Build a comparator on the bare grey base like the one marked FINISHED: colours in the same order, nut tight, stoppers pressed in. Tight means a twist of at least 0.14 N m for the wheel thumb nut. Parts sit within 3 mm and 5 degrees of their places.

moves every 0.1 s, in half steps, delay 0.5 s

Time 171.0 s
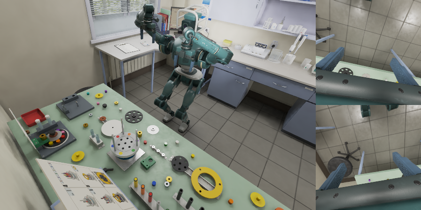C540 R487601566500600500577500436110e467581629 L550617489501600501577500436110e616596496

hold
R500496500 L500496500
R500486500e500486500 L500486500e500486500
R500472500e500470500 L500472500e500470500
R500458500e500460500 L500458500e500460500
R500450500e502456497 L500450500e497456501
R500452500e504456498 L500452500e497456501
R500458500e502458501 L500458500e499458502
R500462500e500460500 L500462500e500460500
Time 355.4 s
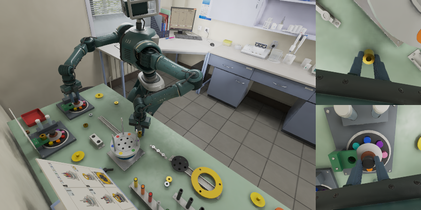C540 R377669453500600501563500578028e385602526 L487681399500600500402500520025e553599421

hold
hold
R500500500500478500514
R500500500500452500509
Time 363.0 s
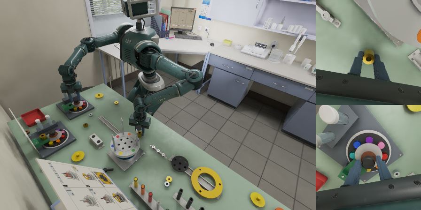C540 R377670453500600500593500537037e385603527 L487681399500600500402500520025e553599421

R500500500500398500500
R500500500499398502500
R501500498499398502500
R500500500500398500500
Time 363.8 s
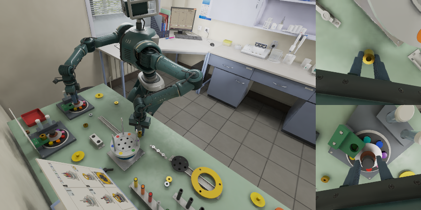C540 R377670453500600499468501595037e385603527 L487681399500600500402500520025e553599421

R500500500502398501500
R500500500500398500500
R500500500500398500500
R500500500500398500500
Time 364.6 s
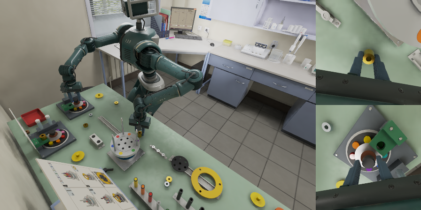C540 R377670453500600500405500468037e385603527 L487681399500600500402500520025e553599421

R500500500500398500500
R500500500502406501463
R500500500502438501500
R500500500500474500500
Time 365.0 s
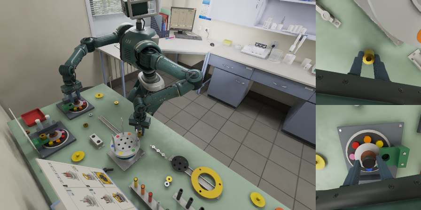C540 R377670453500600499455499410037e385603527 L487681399500600500402500520025e553599421

hold
hold
hold
hold
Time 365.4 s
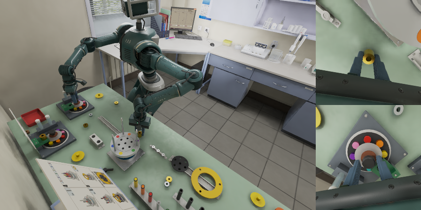C540 R377670453500600500530500404036e385603527 L487681399500600500402500520025e553599421

R499500502500546500500
R499500502500592500500
R499500502500606500500
R499500502500608500500
R499500502498608499500
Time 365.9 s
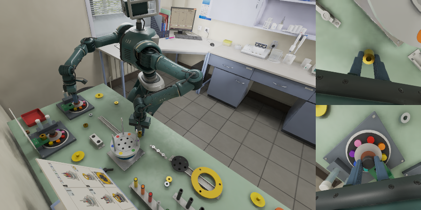C540 R377670453500600500540500409028e385603527 L487681399500600500402500520025e553599421

R499500502498608499500
R499500502500608500500
R499500502500610500500
R501500503500610500500
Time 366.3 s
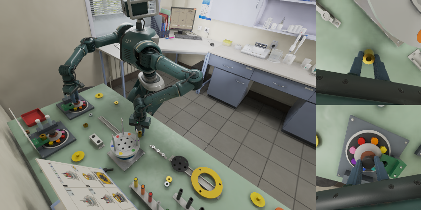C540 R377670453500600500478500403028e385603526 L487681399500600500402500520025e553599421

R501500503500608500500
R501500503501606498500
R501500503499610497500
R501500503498610499500
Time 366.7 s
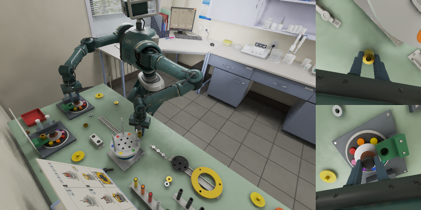C540 R377670452500600500413500450028e385603526 L487681399500600500402500519025e553599421

R501500503501604498500
R498500499500462500500
hold
hold
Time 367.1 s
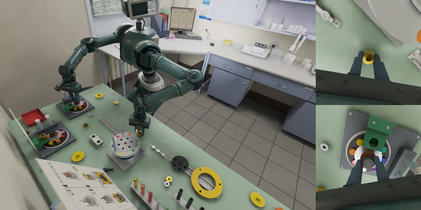C540 R377670452500600500404500529028e385603526 L487681399500600500402500519025e553599421

hold
hold
R498500499499516502500
R498500499499532502500
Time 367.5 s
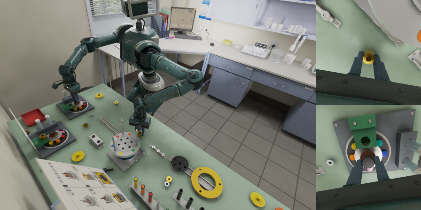C540 R377670453500600500413500550028e385603527 L487681399500600500402500520025e553599421

R498500499499538502500
R497500498499536502500
R497500498500524500500
hold
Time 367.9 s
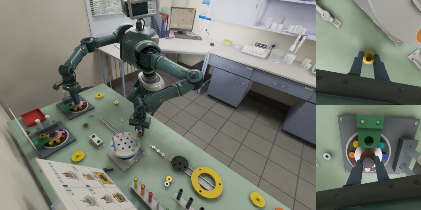C540 R377670453500600500411500545028e385603527 L487681399500600500402500520025e553599421

hold
R500500500500500500500
hold
hold
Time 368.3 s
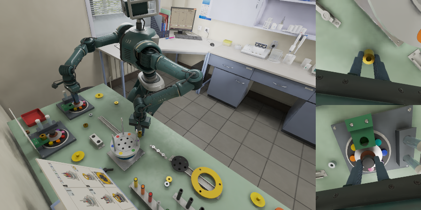C540 R377670453500600500425500566028e385603527 L487681399500600500402500520025e553599421

hold
R498500499500500500515
R498498499500500500511 L500498500
R498486499 L500490500
R501470503 L500478500
R498454521 L500462500
R495444544 L494444501
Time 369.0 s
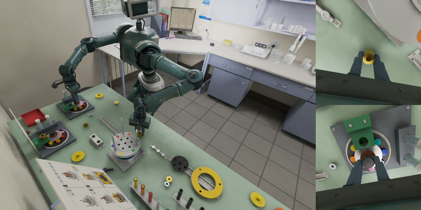C540 R377670453500600500426500567028e385603527 L487681399500600500402500520025e553599421

R492446574 L478422507e503502502
R491460597 L461410515e493506488
R492498595 L445422521500502500500e471506467
R492534585 L428442527502504501500e451502447
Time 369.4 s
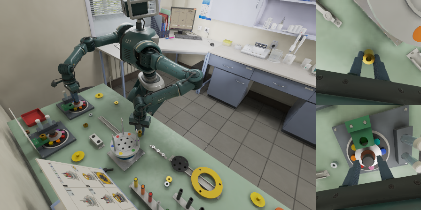C540 R377666453500600500426500567039e385602527 L487679399500600500402500519025e554599422

R494564575 L405472536502504501500
R494574568 L388492544500504500500
R495562552 L379500550500506500500
R497540534 L377502549502506501500
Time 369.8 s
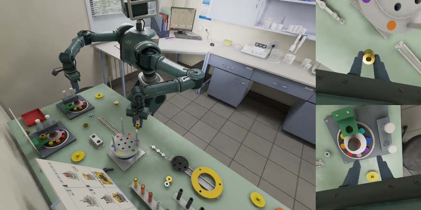C540 R375655468499600499426500567039e375595543 L483663401500600500402500520025e554599422

R499518516 L378504547502504501500
R499504504 L376504548501504503500
L377504549499506502500
L377504549499506502500e357486492
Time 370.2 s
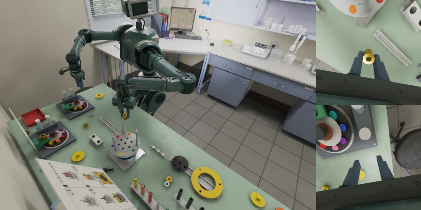C540 R374667485500600500426500567039e370599559 L463655408500600500403500523025e538597407

L376502548501506503500
L377502546499506502500
L377504549499506502500
L378502547501504503500
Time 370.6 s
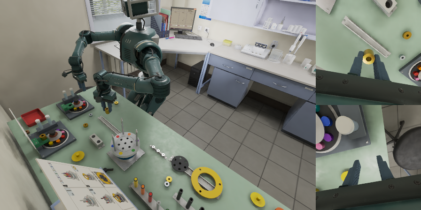C540 R373672490500600500426500567039e369602563 L436656419501600500404501527025e506594394

L381502544501504503500
L387508541499506502500e399502558
L406526534
L426540526499504502500
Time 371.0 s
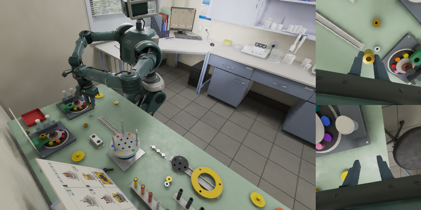C540 R373672490500600500426500567039e369602563 L409657430501600500405501531025e474592395

L451542516
L468532508
L486518500
L497506498
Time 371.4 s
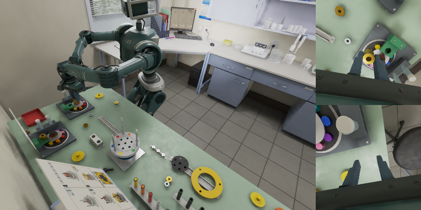C540 R373672490500600500426500567039e369602563 L383658441501600500406501534025e449593407

hold
hold
hold
hold
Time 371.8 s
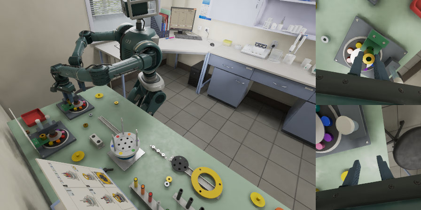C540 R373672490500600500426500567039e369602563 L371666446501600500407501536025e438598416

L500502500
L500506500
L500508500
L500508500
L500510500
L500510500
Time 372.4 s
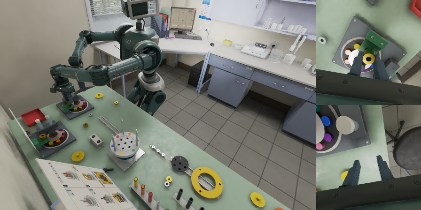C540 R373672490500600500426500567039e369602563 L371667446500600500407500536025e438599416

L500508500
L500510500
hold
hold
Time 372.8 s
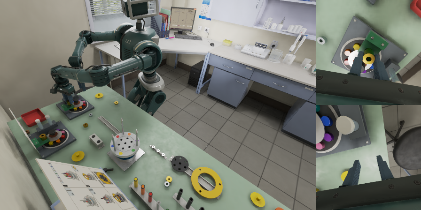C540 R373672490500600500426500567039e369602563 L371668446500600500407500536025e438599416

L500500500
hold
hold
L500500500500500500514
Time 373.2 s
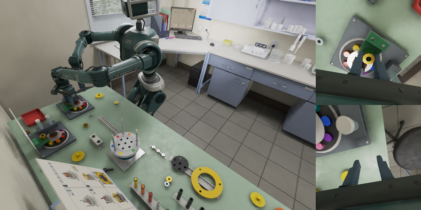C540 R373672490500600500426500567039e369602563 L371671446500600500407500536025e438601416

R502498501 L500496500500500500511
R508488510 L500480500
R518472519 L503460499500500500504
R535450537 L516446501
R550434555e499482528 L534442503e526464474
R559432563 L562446505
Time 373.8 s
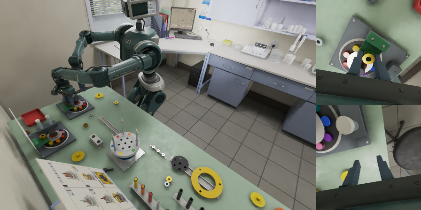C540 R373672490500600500426500567039e369602563 L371671446500600500407500536032e438601416

R561440564 L583452504
R548456551e502456537 L586466504
R532474535 L579478504503500499500
R517490518 L559490505
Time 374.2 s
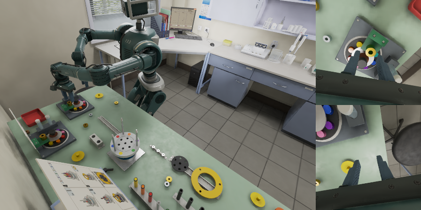C540 R379664496499600500426500567039e369598568 L373662446500600500407500536040e439597414

L537496503
L518500502
hold
hold
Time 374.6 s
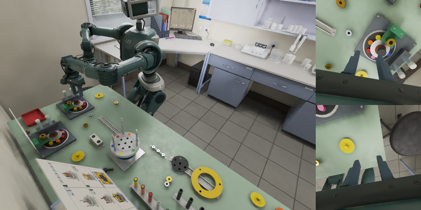C540 R391652508499600499426500567039e369592579 L390652447499600499407500536040e450591405

L500500500
hold
hold
hold
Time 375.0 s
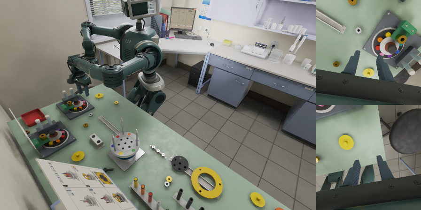C540 R392652509499600500426500567039e369590580 L398651447500600500407499536040e457591402

hold
hold
hold
hold
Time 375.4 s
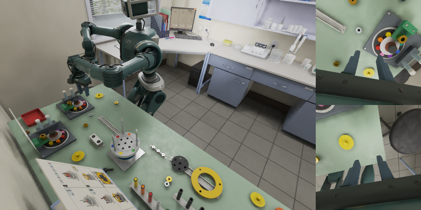C540 R392652509499600500426500567039e369590580 L398651447500600500407500536040e457591402

hold
hold
hold
